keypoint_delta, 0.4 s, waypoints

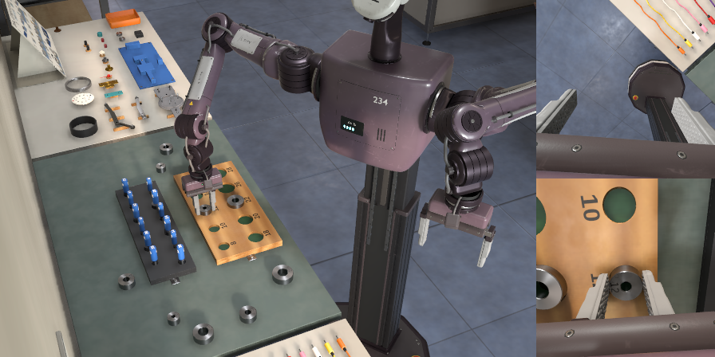R -206 1334 1551, 2 100 -5, -92 0 -40, 37. L 353 950 974, 0 100 0, -86 0 51, 110. Base. Camera 1350, -1 62 79, 100 1 0

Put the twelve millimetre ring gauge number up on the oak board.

R504501493460500496528500526 L500500500500500500500500500 B500500500
